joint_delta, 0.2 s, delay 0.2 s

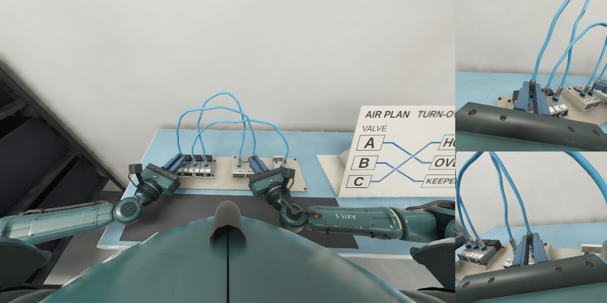R joints 41 49 -93 125 -53 -62 -78, 436 -89 89, 93 35 -6, 35 -94 0, 10. L joints 35 65 -84 124 115 44 118, 442 164 89, 90 -44 -5, -44 -90 0, 10. Torso joints 420. Base. Head 0 48. Camera 108 0 496, 67 0 -74, 0 -100 0

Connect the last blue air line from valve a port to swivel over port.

R500499500499499501501490 L498498500496495500504490 B500500500
